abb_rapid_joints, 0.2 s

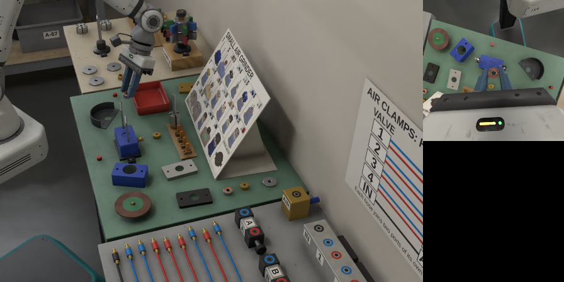R joints 32 21 112 -11 70 -19, 372 -244 196, -41 5 -91, 13 99 -1, 25. Torso joints 544. Base. Camera -528 -1378 1128, 59 52 -62, 67 -74 1
MoveAbsJ [32.3,21.2,111.6,-10.8,69.7,-18.8], vmax, fine, tool0;
g_MoveTo 24.7;
Set_torso [544.0];
Set_base [0.0,0.0,0.0];

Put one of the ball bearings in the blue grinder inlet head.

MoveAbsJ [37.9,19.1,111.8,-6.4,73.1,-11.0], vmax, fine, tool0;
g_MoveTo 13.4;
Set_base [0.2,0.0,0.0];
